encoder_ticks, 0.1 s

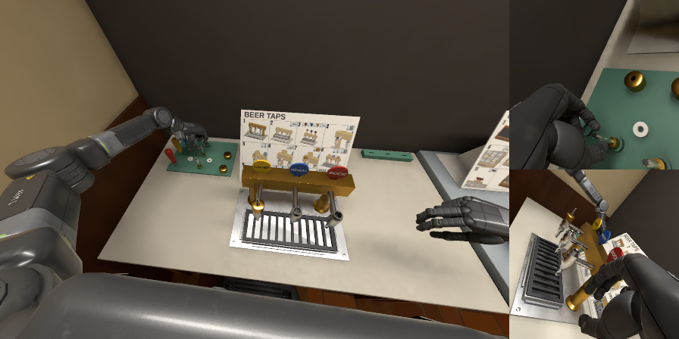R joints 107 114 -112 112 142 -71 -84, 252 -386 222, 14 38 -91, 31 86 40, 26, tips 15 26 124, 24 67 126, 7 68 126, -10 40 66, -21 39 60. L joints 68 48 -78 63 100 -46 -36, 594 317 76, 1 0 -100, -77 64 -1, 7, tips 15 -31 124, 16 -62 125, 6 -44 73, -10 -40 65, -21 -39 59. Torso joints 323. Base. Head 7 52. Camera 75 8 627, 60 7 -80, 12 -99 0
3269,3347,773,3317,3662,1236,1090,26,15,26,124,24,67,126,7,68,126,-10,40,66,-21,39,60,2820,2594,1165,2769,3181,1527,1643,7,15,-31,124,16,-62,125,6,-44,73,-10,-40,65,-21,-39,59,323,0,0,2048,2125,2636

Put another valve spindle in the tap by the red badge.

3269,3347,773,3317,3662,1236,1090,26,15,25,124,24,66,126,7,68,126,-10,40,66,-21,39,60,2818,2591,1166,2762,3183,1528,1638,3,15,-32,124,16,-61,124,6,-43,71,-10,-40,64,-21,-40,57,323,0,0,2048,2124,2636
